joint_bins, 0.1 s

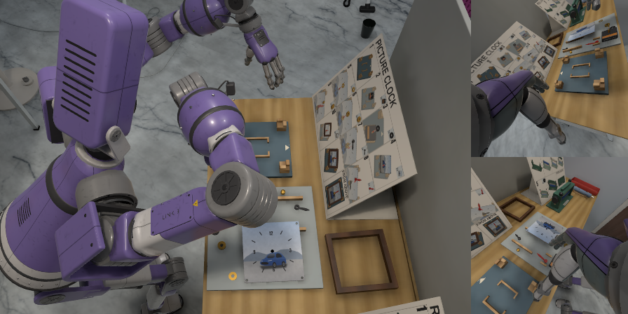R joints 161 20 -99 122 115 -104 -157, 388 -56 174, 32 17 -93, -17 -96 -24, 96, tips 15 -12 123, 24 105 124, 6 106 125, -10 40 66. L joints 105 46 -45 83 96 -90 -39, 575 205 127, 0 0 -100, -31 95 0, 96, tips 15 12 123, 21 -106 124, 4 -106 125, -13 -107 122. Torso joints 305. Base. Camera 241 -540 1043, 15 48 -86, 93 -36 -4

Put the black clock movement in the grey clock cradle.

128 131 128 126 139 121 127 255 128 128 128 128 128 128 128 128 128 128 128 128 128 128 128 128 128 128 128 255 128 128 128 128 128 128 128 128 128 128 128 128 128 128 128 128
